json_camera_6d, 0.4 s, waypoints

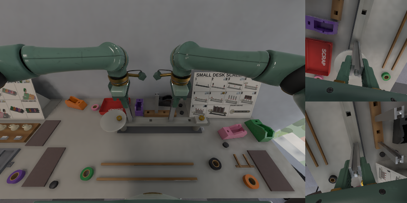R 100 6 467, 0 69 73, -1 -73 69, 20. L -122 7 467, -1 68 73, 1 73 -68, 22. Base. Head 0 47. Camera 592, 0 -68 -73
{"right": {"position": [0.100, 0.006, 0.467], "rotation": [-1.000, 0.008, -0.003, -0.008, -0.728, 0.685], "gripper": 0.020}, "left": {"position": [-0.122, 0.007, 0.467], "rotation": [1.000, -0.003, 0.012, 0.010, 0.732, -0.681], "gripper": 0.022}, "base": [0.000, 0.000, 0.000], "head": [0.001, 0.821]}

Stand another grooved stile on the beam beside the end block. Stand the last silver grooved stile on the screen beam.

{"right": {"position": [0.100, 0.005, 0.467], "rotation": [-1.000, 0.008, -0.002, -0.008, -0.728, 0.685], "gripper": 0.035}, "left": {"position": [-0.122, 0.008, 0.467], "rotation": [1.000, -0.003, 0.012, 0.010, 0.731, -0.682], "gripper": 0.035}, "base": [0.000, 0.000, -0.001], "head": [0.000, 0.820]}
